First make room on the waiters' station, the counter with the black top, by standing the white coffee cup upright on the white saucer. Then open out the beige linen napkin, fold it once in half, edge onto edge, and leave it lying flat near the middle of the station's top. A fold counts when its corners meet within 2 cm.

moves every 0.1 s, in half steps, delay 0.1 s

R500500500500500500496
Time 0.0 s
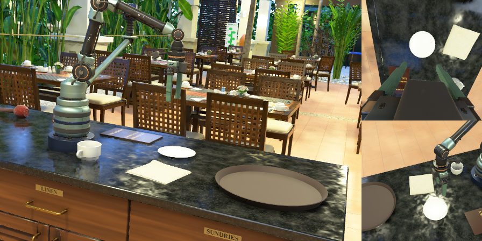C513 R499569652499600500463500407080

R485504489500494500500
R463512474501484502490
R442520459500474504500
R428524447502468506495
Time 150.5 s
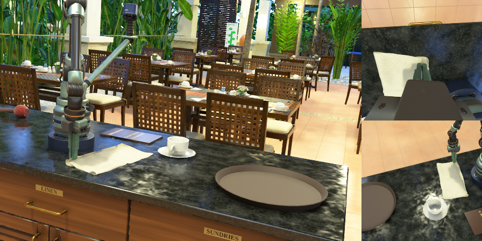C513 R419617599496599516414488549002

R481516512508494499500
R488508507504498500514
R487504510506500500500
R483502511506500500504
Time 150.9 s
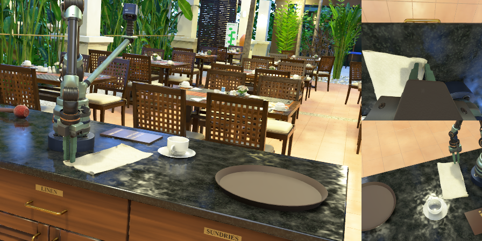C513 R415620602495598521412486545016

R483498511506500500500
R485490511506500500500
R492474506
R499464503
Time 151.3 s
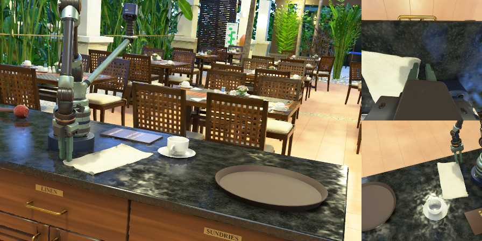C513 R411619604496597526412485545020

R502476499
hold
hold
hold
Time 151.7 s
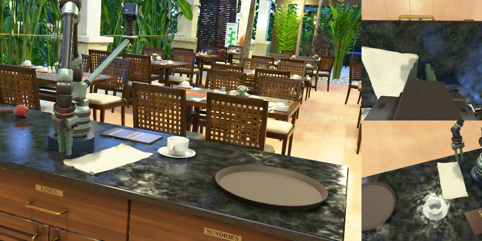C513 R412615604496597526412485545020

R511476489494500500515
R522452476487500501532
R534438468485500500500
R546434466485500500510
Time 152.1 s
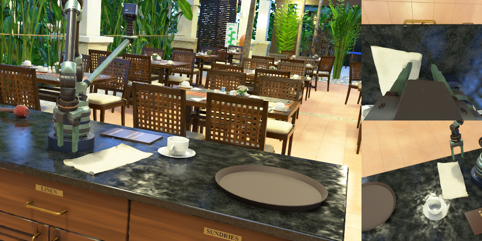C513 R415608600496598520412487545052

R556434464485500500500
R563438465487500499508
R566442466488498496500
R567446468488500496507
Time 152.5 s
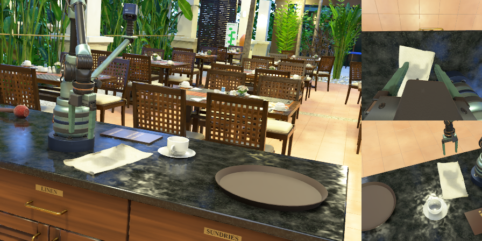C513 R430592592497600507411494546070

R563450469490500496500
R556454473492500497503
R544464480494500496500
R533476486
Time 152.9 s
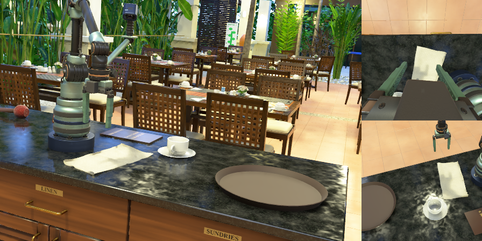C513 R442583587499600502411498547080

R518488492497500499500
hold
hold
hold
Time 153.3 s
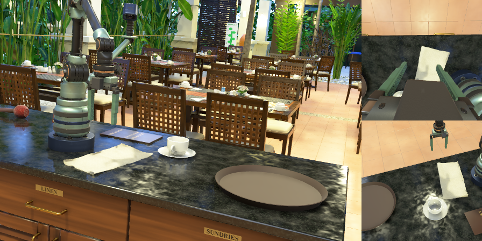C513 R445580585500600500411500546080

hold
hold
hold
hold
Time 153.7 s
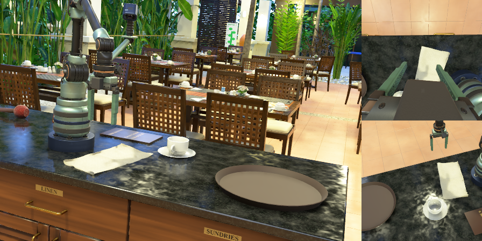C513 R445580585500600500411500546080

hold
hold
hold
hold
